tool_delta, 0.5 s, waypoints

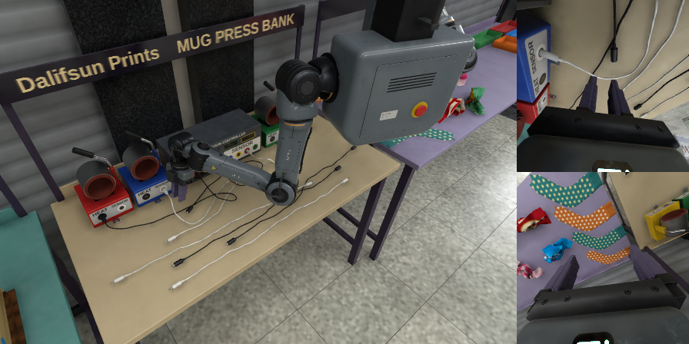R 551 428 1464, 0 100 0, -95 0 -30, 94. L -285 841 821, -16 97 -20, 79 0 -62, 23. Base. Camera 1730, 0 66 75, 100 0 0

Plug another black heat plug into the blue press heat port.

R500500500 L537515530492500473500 B500500500
